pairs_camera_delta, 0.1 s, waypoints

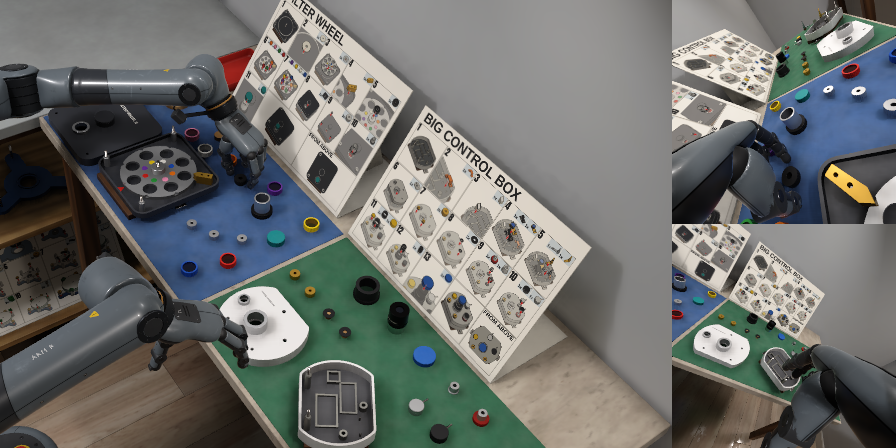R -203 188 1348, -8 70 71, 93 -20 30, 96, tips 17 -13 122, 29 106 123, 6 107 125, -18 107 121. L -193 -100 1902, -8 70 71, -87 -40 29, 23, tips 17 -19 124, 26 -74 125, 6 -44 75, -13 -40 67. Base. Camera 2180, 8 -70 -71

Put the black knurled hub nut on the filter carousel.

R: position x=+0 y=-1 z=+0 | L: position x=-1 y=+2 z=+2 rotation rx=+0.1 ry=-0.1 rz=-0.1 grip=+1 thumb thumb_x=+0 thumb_y=+1 thumb_z=+0 index index_x=+0 index_y=+0 index_z=+0 middle middle_x=+0 middle_y=+0 middle_z=+0 ring ring_x=+0 ring_y=+0 ring_z=+0 | base forward=+0 left=+0 turn_left=+0.0
